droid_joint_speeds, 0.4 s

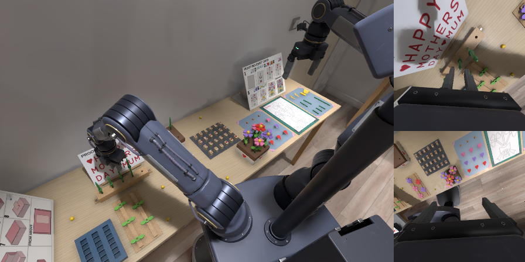R joints -36 7 -26 76 -17 100 8, 401 -251 522, 0 0 -100, 0 -100 0, 110. L joints 33 33 -10 87 -14 48 -71, 414 517 163, 0 0 -100, -62 -78 0, 24. Torso joints 594. Base. Camera -150 361 924, 65 -24 -73, -30 -95 4

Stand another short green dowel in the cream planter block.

[0.00, 0.00, 0.00, 0.00, 0.00, 0.00, 0.00, 0.00, 0.01, 0.07, 0.00, 0.02, 0.00, -0.09, 0.01, 0.79, 0.000, 0.000, 0.000, 0.000]
